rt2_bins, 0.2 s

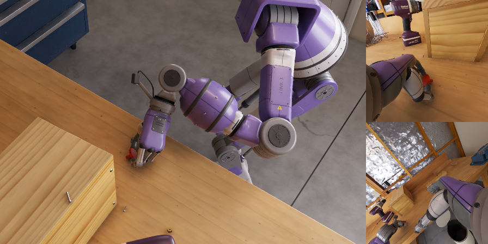R 456 -38 1165, -3 93 -36, 100 4 1, 96, tips 15 -12 123, 21 106 124, 4 106 125, -13 107 122. L 486 427 904, 47 4 -88, -10 -99 -10, 15, tips 17 -25 106, 17 -67 107, 6 -43 71, -10 -40 63. Camera 565 1221 1988, -16 -63 -76, -98 18 5

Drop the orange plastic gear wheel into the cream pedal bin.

0 128 128 128 128 128 128 0 128 128 128 128 128 128 128 128 128 128 128 128 128 127 138 128 128 124 254 128 126 129 128 129 128 128 128 126 128 128 127
